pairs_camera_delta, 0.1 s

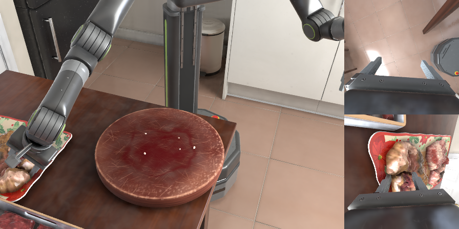R -399 132 968, -54 52 66, -78 -61 -16, 58. L 574 -63 1095, -14 91 39, -70 -37 61, 110. Camera 754, 0 -78 -63

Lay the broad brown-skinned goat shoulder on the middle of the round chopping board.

R: position x=-9 y=+1 z=+7 rotation rx=-0.3 ry=+0.0 rz=+0.1 grip=+1 | L: position x=+0 y=+0 z=+0 rotation rx=-0.1 ry=+0.0 rz=+0.0
